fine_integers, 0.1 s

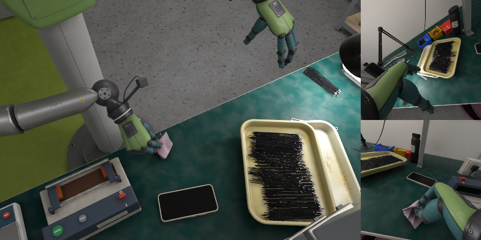R 486 3 46, 29 39 -87, 91 -39 12, 0, tips 15 30 124, 18 45 123, 6 45 63, -10 43 56, -22 42 51. L 545 334 269, 0 0 -100, -100 -7 0, 96, tips 15 12 123, 21 -106 124, 4 -106 125, -13 -107 122, -28 -104 102. Camera 796 -202 783, -39 37 -85, 66 75 2
48557,287,4640,-23878,-16238,-7098,0,1503,3001,12354,1776,4471,12345,607,4478,6298,-1015,4309,5614,-2204,4181,5084,54489,33449,26897,-23005,21392,1,9600,1502,1195,12310,2112,-10562,12425,401,-10616,12531,-1257,-10692,12153,-2816,-10435,10223

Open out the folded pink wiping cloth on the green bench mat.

47379,594,3807,-24514,-16919,-8513,0,1559,3771,12201,1903,3721,12030,604,4480,6353,-1025,4301,5650,-2133,4185,5140,54482,33462,26895,-23006,21391,1,9600,1502,1194,12310,2112,-10562,12425,401,-10616,12531,-1257,-10692,12153,-2816,-10435,10223
